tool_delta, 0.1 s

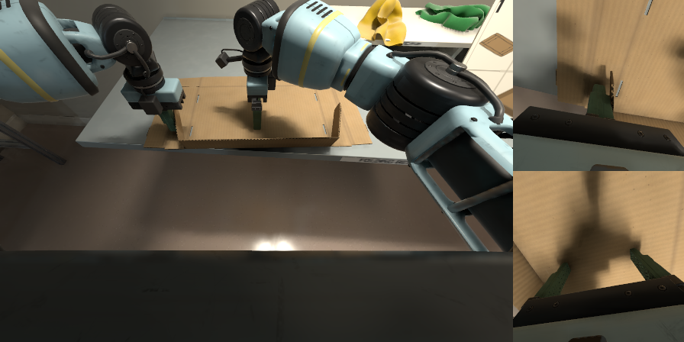R 2 372 417, 0 100 0, 1 0 100, 110. L -223 360 345, 0 100 0, 100 0 -1, 0. Base. Head 0 60. Camera 387, 0 87 50, 100 0 0

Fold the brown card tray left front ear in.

R500500510500500500501 L511531500500500500500 B500500500
